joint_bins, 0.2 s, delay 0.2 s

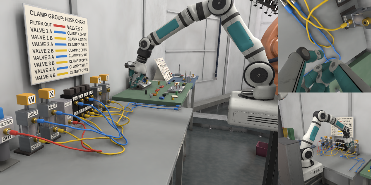R joints 3 25 96 1 39 71, 699 -30 168, 34 -1 -94, 24 -97 9, 23, tips 0 -16 147, -20 6 93, 15 22 146, -9 13 146, 12 4 124. Torso joints 670. Base. Camera 160 1069 393, 40 -89 -22, -91 -41 1

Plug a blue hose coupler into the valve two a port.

134 141 116 122 129 143 37 128 128 128 128 128 128 128 128 128 128 128 128 128 128 128 128 128 128 128
